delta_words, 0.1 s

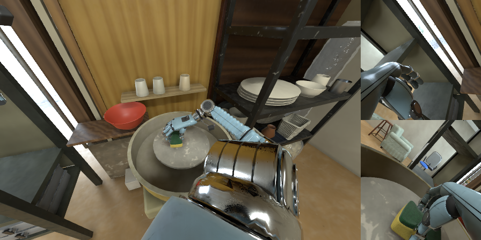R -28 486 451, -6 100 3, -98 -6 -16, 50, tips 16 51 128, 25 118 127, 6 117 127, -11 113 123, -28 115 106. L -458 126 265, 0 100 0, 89 0 -46, 108, tips 16 -23 126, 25 -155 127, 6 -155 127, -11 -156 122, -28 -156 103. Camera 580, 0 62 78, 100 0 0

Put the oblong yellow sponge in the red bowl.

R right 38 down 2 tipaway 0 close 4t499503500i500497500m500499500r500498500l500500500 L away 1
